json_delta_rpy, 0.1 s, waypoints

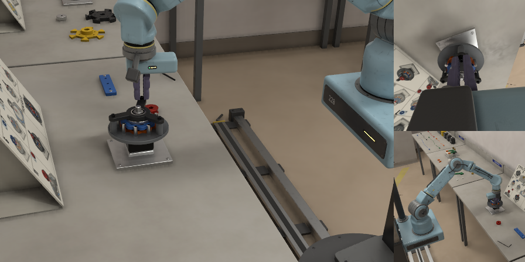R 662 -26 116, 0 -1 -100, -99 13 0, 7. Base. Camera 921 1212 743, -26 -83 -49, -96 29 2

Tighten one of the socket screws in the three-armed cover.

{"arm": {"position": {"x": -0.8, "y": -2.8, "z": 0.0}, "rotation": {"roll": -0.1, "pitch": 0.0, "yaw": -33.9}, "grip": 0.07}, "base": {"forward": 0.0, "left": 0.2, "turn_left": 0.0}}
